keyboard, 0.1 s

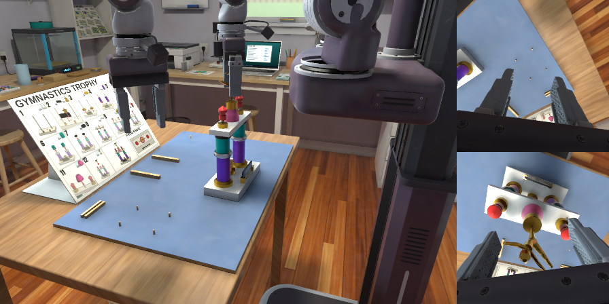R 9 187 842, 0 100 0, 14 0 -99, 94. L -157 195 582, 0 100 0, -90 0 -43, 53. Base. Camera 471, 0 40 92, 100 0 0

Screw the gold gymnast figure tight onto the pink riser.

R> q6
